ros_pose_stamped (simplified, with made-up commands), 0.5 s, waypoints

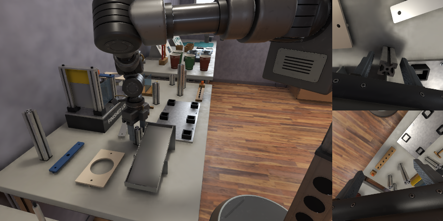R 524 -61 1158, 0 0 -100, 0 100 0, 110. L 432 468 850, -1 1 -100, 37 -93 -1, 58. Base. Camera -146 775 1301, 69 -54 -47, -61 -79 1
right_pose: {position: {x: 0.5236, y: -0.0611, z: 1.1578}, orientation: {x: 0.000, y: -1.000, z: 0.000, w: 0.000}}
right_gripper: {position: 0.1100}
left_pose: {position: {x: 0.4322, y: 0.4675, z: 0.8503}, orientation: {x: -0.982, y: -0.189, z: 0.002, w: 0.003}}
left_gripper: {position: 0.0581}
base: {forward: 0.0000, left: 0.0000, turn_left: 0.000}

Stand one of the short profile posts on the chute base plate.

right_pose: {position: {x: 0.5237, y: -0.0611, z: 1.1577}, orientation: {x: 0.000, y: -1.000, z: 0.000, w: 0.000}}
left_pose: {position: {x: 0.4322, y: 0.4680, z: 0.8507}, orientation: {x: -0.982, y: -0.189, z: 0.003, w: 0.003}}
left_gripper: {position: 0.0003}
